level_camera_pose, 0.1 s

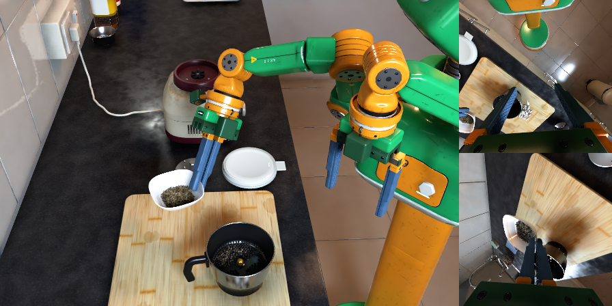R -60 633 650, -31 78 -54, 77 54 33, 3. L 198 552 544, 0 100 0, 74 0 -68, 80. Camera 775, 0 65 76, 100 0 0
R485658413469578446577554533003 L550638386500600500574500432080

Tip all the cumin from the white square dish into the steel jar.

R492657411483578440574550545000
